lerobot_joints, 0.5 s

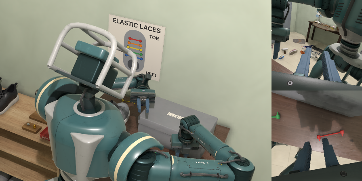R joints 84 43 -94 116 -103 73 26, 423 -116 65, 14 16 -98, 74 -67 0, 24. L joints 59 38 -63 78 -27 98 -88, 394 98 198, -67 -74 -5, -74 67 1, 23. Torso joints 405. Base. Camera -545 -763 1113, 60 59 -54, 73 -68 7
{"right_j1.pos": 83.7, "right_j2.pos": 43.4, "right_j3.pos": -94.4, "right_j4.pos": 115.6, "right_j5.pos": -103.0, "right_j6.pos": 73.2, "right_j7.pos": 25.7, "right_grip.pos": 22, "left_j1.pos": 59.5, "left_j2.pos": 38.1, "left_j3.pos": -62.8, "left_j4.pos": 78.3, "left_j5.pos": -27.4, "left_j6.pos": 97.9, "left_j7.pos": -88.1, "left_grip.pos": 21, "t1.pos": 405.0, "forward.pos": 0.0, "left.pos": 0.0, "turn_left.pos": 0.0}

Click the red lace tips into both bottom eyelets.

{"right_j1.pos": 82.3, "right_j2.pos": 43.0, "right_j3.pos": -95.1, "right_j4.pos": 114.6, "right_j5.pos": -104.5, "right_j6.pos": 72.1, "right_j7.pos": 25.4, "right_grip.pos": 19, "left_j1.pos": 59.5, "left_j2.pos": 38.1, "left_j3.pos": -62.8, "left_j4.pos": 78.4, "left_j5.pos": -27.4, "left_j6.pos": 97.7, "left_j7.pos": -88.1, "left_grip.pos": 21, "t1.pos": 405.0, "forward.pos": 0.0, "left.pos": 0.0, "turn_left.pos": 0.0}
